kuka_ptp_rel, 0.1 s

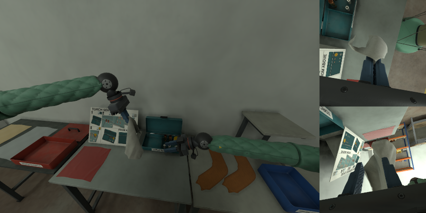R joints 63 62 -84 132 -91 20 -24, 577 -65 205, 19 89 -41, -98 21 0, 35. L joints 96 54 -84 124 107 -81 -30, 613 141 380, -6 -30 -95, -98 18 0, 2. Torso joints 753. Camera 153 -5 718, 87 -4 -49, -5 -100 0

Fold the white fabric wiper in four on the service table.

L: GRIP(0.2)
